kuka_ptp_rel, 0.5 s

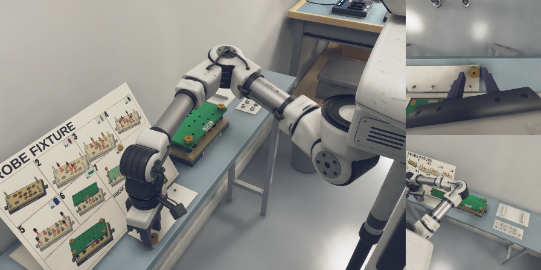R joints 23 102 -93 121 -82 81 84, 574 252 27, 0 0 -100, -22 98 0, 38. Torso joints 632. Base. Camera 209 619 710, 41 -68 -61, -86 -51 -1

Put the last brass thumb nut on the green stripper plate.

PTP_REL {A1 -0.30, A2 -0.42, A3 -0.84, A4 -0.06, A5 -0.77, A6 -0.50, A7 0.19}
